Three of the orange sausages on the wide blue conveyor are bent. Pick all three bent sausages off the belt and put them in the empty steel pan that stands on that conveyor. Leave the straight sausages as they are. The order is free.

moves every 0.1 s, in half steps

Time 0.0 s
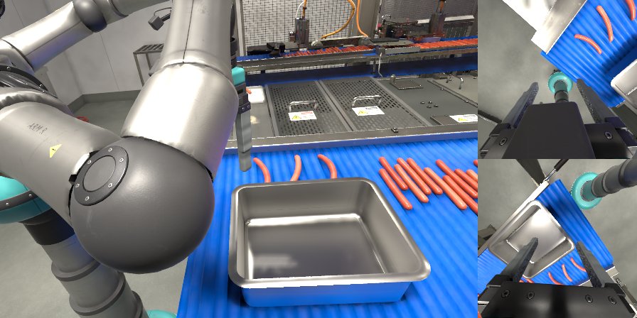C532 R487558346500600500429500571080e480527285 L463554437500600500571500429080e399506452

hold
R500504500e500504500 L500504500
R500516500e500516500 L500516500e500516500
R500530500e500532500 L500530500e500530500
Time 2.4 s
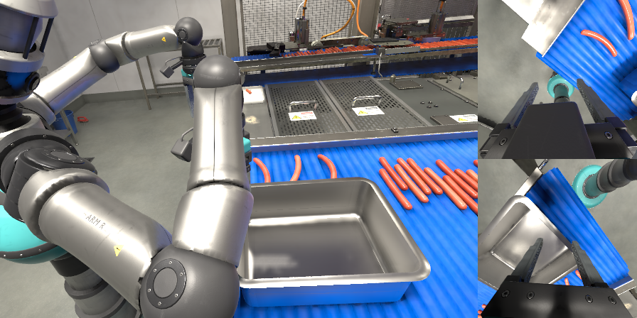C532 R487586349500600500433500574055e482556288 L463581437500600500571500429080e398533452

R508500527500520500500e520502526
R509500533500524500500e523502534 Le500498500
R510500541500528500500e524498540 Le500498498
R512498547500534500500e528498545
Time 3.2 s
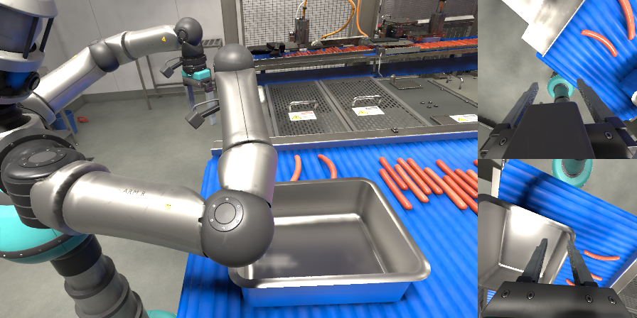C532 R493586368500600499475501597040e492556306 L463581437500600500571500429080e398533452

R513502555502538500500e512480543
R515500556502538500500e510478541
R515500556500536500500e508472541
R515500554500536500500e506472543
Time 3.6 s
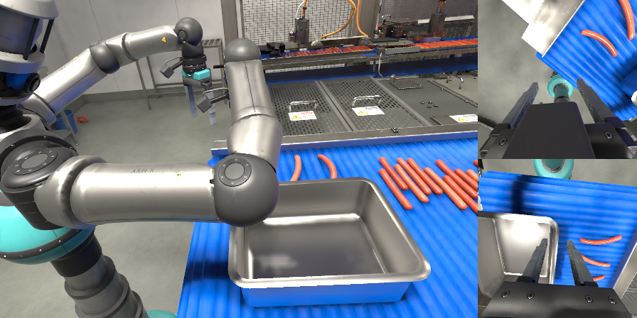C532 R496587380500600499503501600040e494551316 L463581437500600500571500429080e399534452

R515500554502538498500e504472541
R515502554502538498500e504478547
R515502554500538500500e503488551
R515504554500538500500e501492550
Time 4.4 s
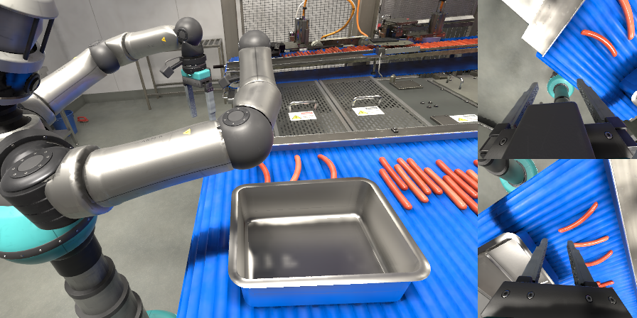C532 R503587404499600499558501582040e495545338 L463581437500600500571500429080e399534452

R515514554500538498500
R515520550500536498500
R514526547500536500500
R512532543502538500500
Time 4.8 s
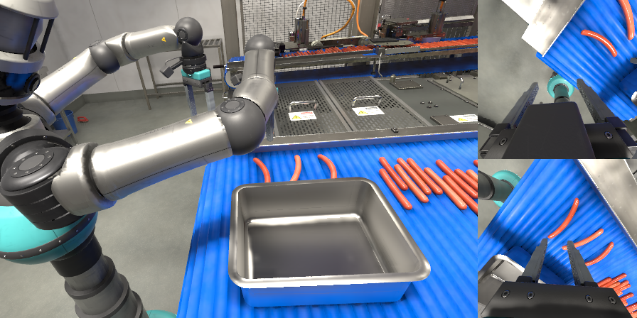C532 R506592415499600499578501563040e493546349 L463581437500600500571500429080e399534452

R511540535500538498500
R509546529500538498500
R506548521500536500500
R505548514502534500500
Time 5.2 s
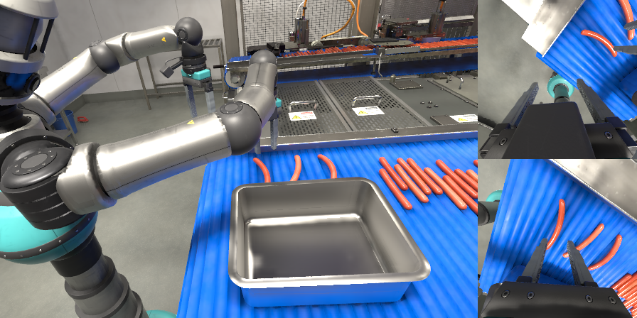C532 R508602420499600499592501538040e491550356 L463581437500600500571500429080e399534452

R503544510502530498500
R501540506500524498500
R500532504500520500500
R500524502500516500500
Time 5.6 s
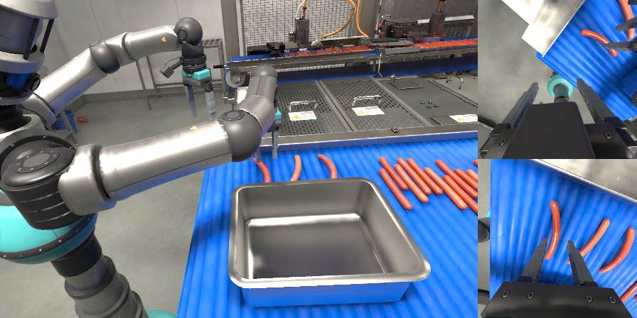C532 R508610422500600499598501521040e491554357 L463581437500600500571500429080e399534452

R500516500500512500500
R500512500500508500500
hold
hold
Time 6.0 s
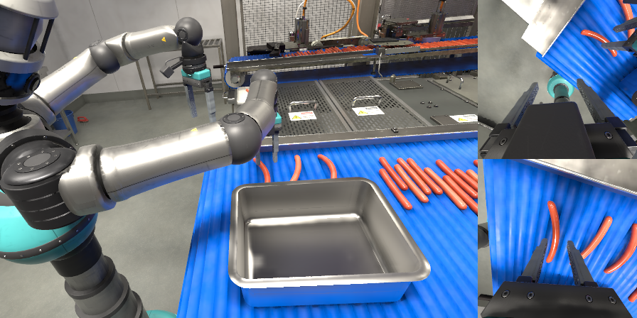C532 R508612422500600499599500516040e491555357 L463581437500600500571500429080e399534452

hold
R500506500
R498514500
R498524500
R498530502
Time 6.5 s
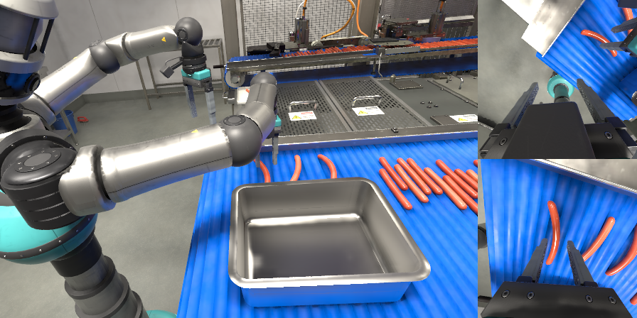C532 R508615422500600499599500516040e491556357 L463581437500600500571500429080e399534452

R498532502
R496532502
R498526500
R498518500
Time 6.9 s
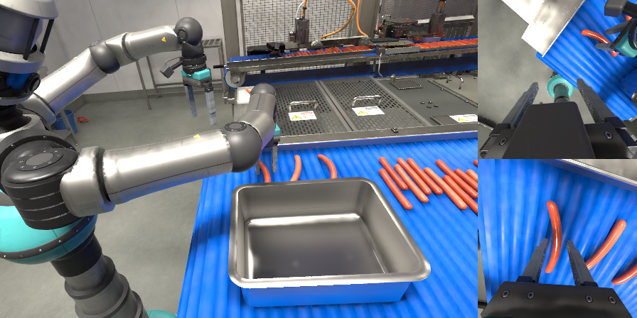C532 R507622422500600499599501516040e491560357 L463581437500600500571500429080e399534452

R500510500
R500504500
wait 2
R500500500500500500497
hold
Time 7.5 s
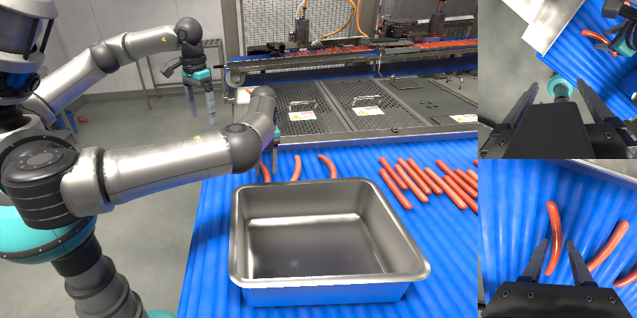C532 R507623422500600499599500516039e491560357 L463581437500600500571500429080e399534452

R500500500500500500497
R500500500500500500497
hold
R500500500500500500497
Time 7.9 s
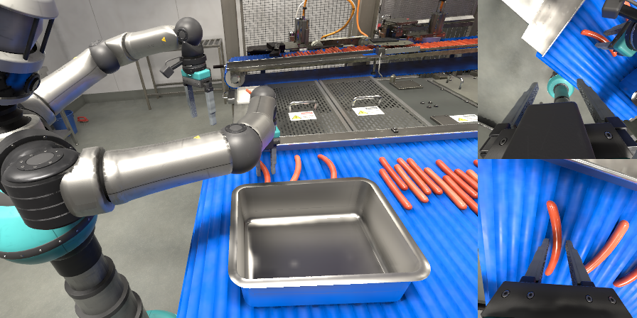C532 R507623422500600499599500516034e491560357 L463581437500600500571500429080e399534452

hold
R500500500500500500497
hold
R500500500500500500497
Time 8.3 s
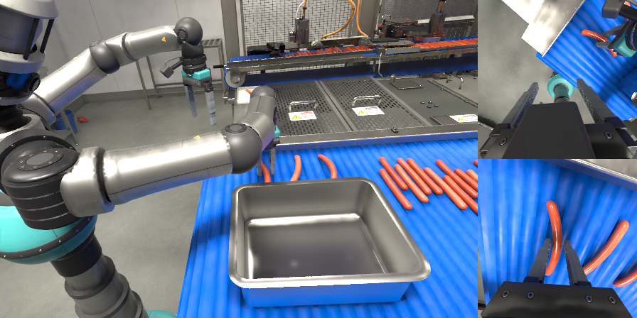C532 R507623422500600499599500516028e491560357 L463581437500600500571500429080e399534452

hold
R500500500500500500497
hold
R500500500500500500497
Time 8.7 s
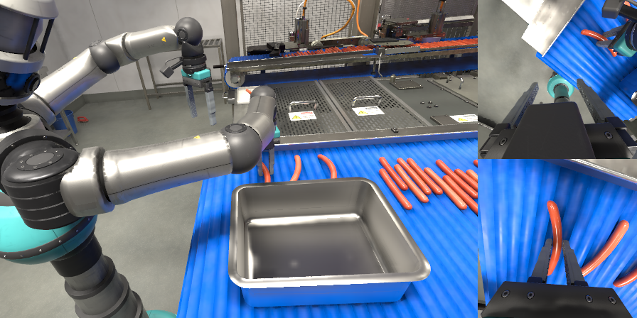C532 R507623422500600499599500516022e491560357 L463581437500600500571500429080e399534452

hold
R500500500500500500497
hold
R500500500500500500497
R500500500500500500497
hold
R500500500500500500497
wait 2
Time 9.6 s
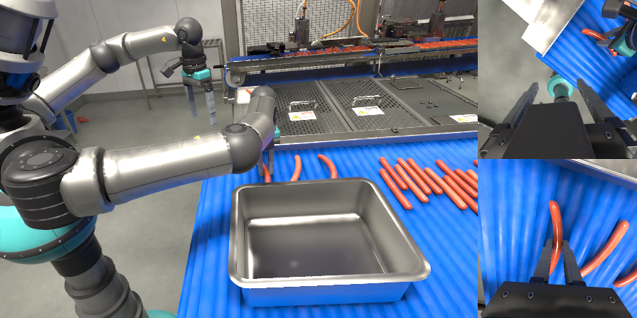C532 R507623422500600499599500516018e491560357 L463581437500600500571500429080e399534452

R500494500
R500488500
R500482500
R500478500
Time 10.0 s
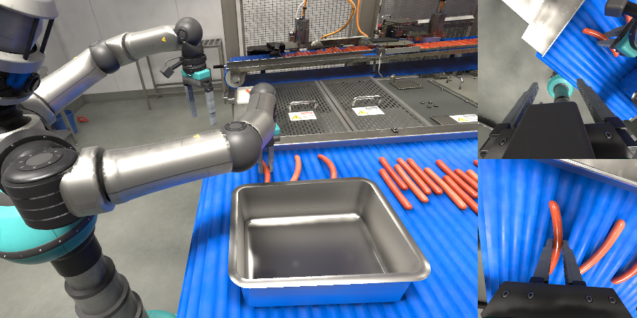C532 R507620422500600499599500516018e491559357 L463581437500600500571500429080e399534452

R500468500500502500500
R500460500
R498454498500502500500
R496448498
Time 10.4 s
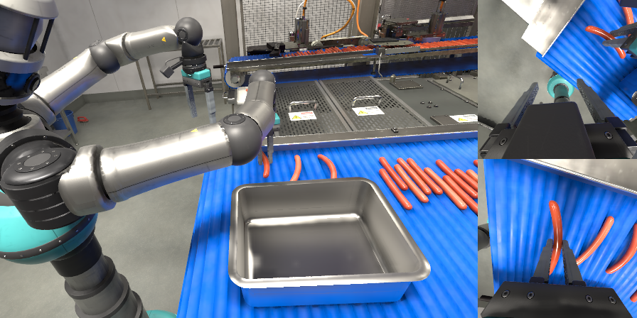C532 R507611422500600499599500515018e491555356 L463581437500600500571500429080e399534452

R498438496500502500500
R499430492
R502430480500504502500
R503436466
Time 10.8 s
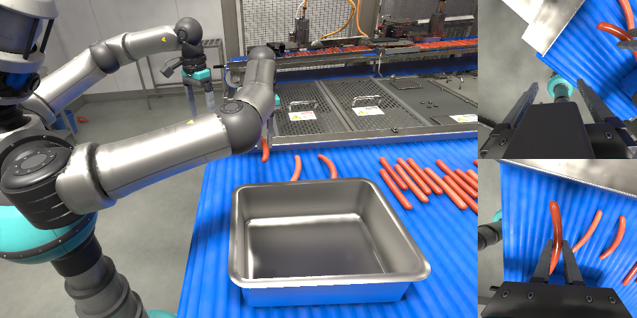C532 R507596419499600500599501513018e491549355 L463581437500600500571500429080e399534452

R503446450500502500500
R504458438500502500500
R502472430500504500500
R505482424e511490429
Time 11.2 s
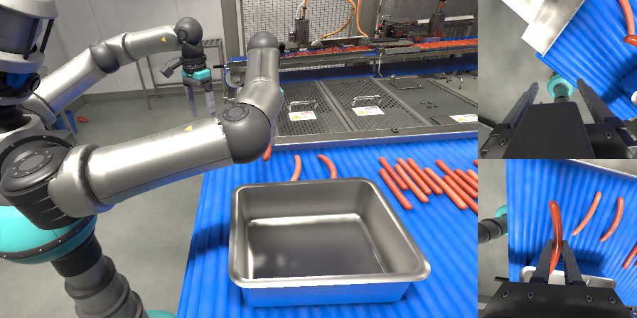C532 R507588405500600500599500511018e494545343 L463581437500600500571500429080e399534452

R505492422498502500500
R505496422498504502500
R503500424
R501500424500502500500
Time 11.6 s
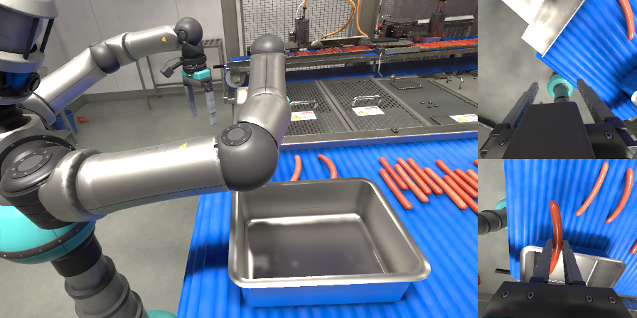C532 R508588388500600499600500509018e495546327 L463581437500600500571500429080e399534452

R501498422500502500500
R501498422500504502500
R503500420
R505500420498502500500
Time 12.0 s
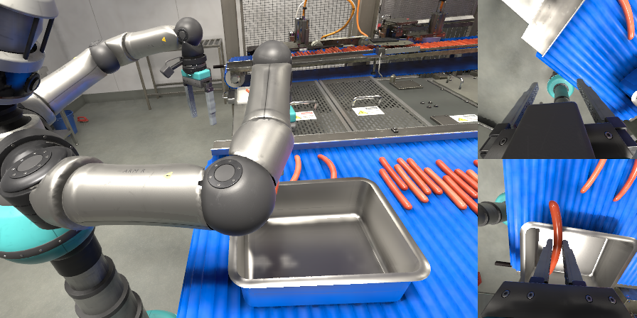C532 R509587370499600500600501507018e492548310 L463581437500600500571500429080e399534452

R503502420498502500500
R501506424500504500500
R499520426
R500534430500504500500
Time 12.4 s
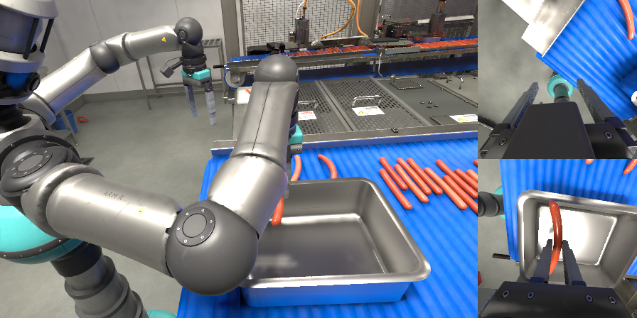C532 R509590354500600500600500504018e487551296 L463581437500600500571500429080e399534452

R503548444
R503560462498502502500
R504568478498502502500
R503570490500504500500
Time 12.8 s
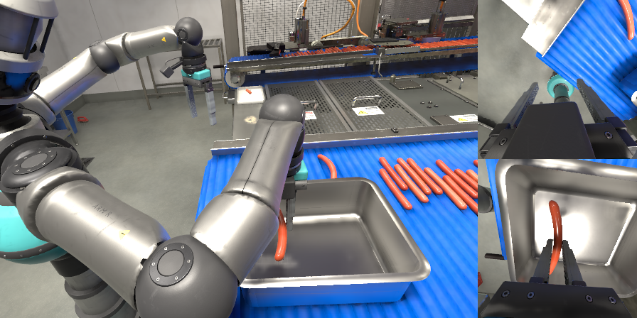C532 R510604346499600499600501502018e481554287 L463581437500600500571500429080e399534452

R500564496
R498554498
R500546500500502500500
R500540502
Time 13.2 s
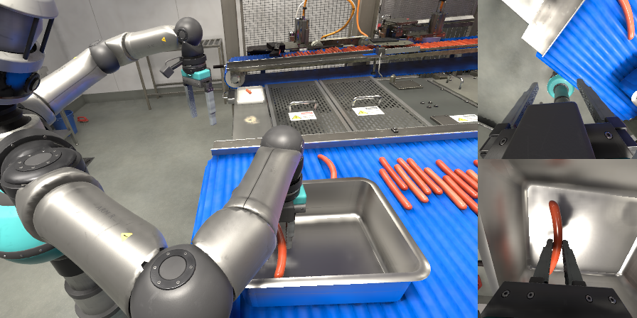C532 R510616346499600499600501501018e480556286 L463581437500600500571500429080e399534452

R502530502
R500524500
R500518500
R500512500
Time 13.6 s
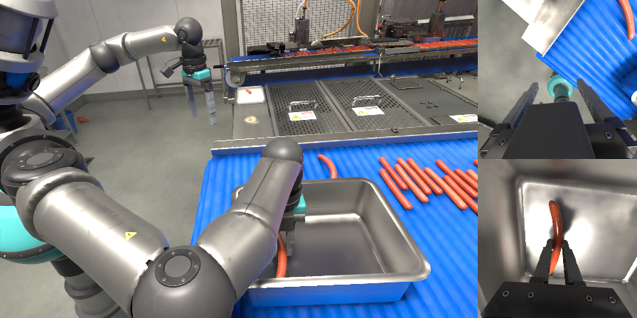C532 R510620346499600499600501501018e480556286 L463581437500600500571500429080e399534452

R502506500500502498500
hold
hold
R498500500500500500522
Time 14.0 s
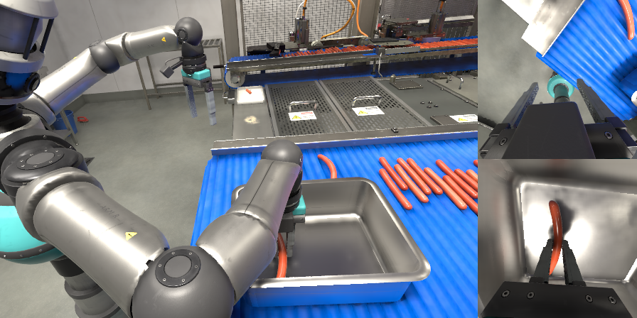C532 R510621346500600499600500500019e480557286 L463581437500600500571500429080e399534452

hold
R500500500
hold
hold
hold
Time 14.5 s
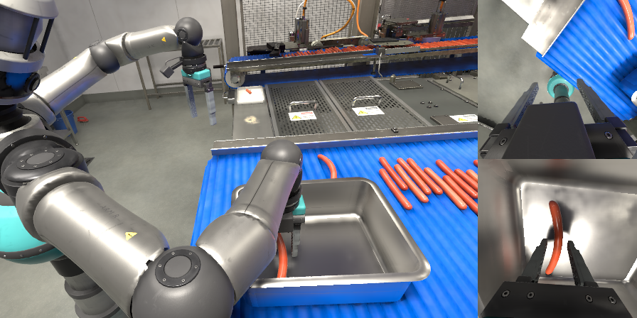C532 R510621346500600499600500500040e480557286 L463581437500600500571500429080e399534452

R500494500
R498488500
R498484500
R500480500
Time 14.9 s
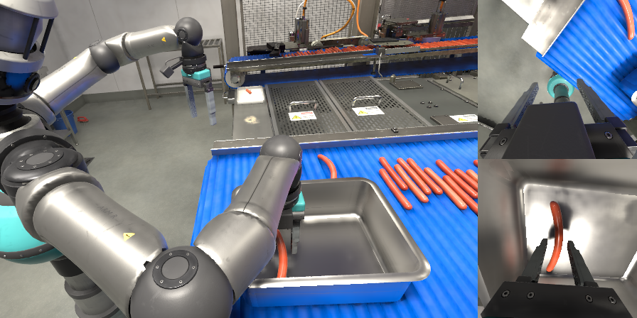C532 R510618346500600499600500500040e480556286 L463581437500600500571500429080e399534452

R500472500
R500464500
R500456500
R502450500
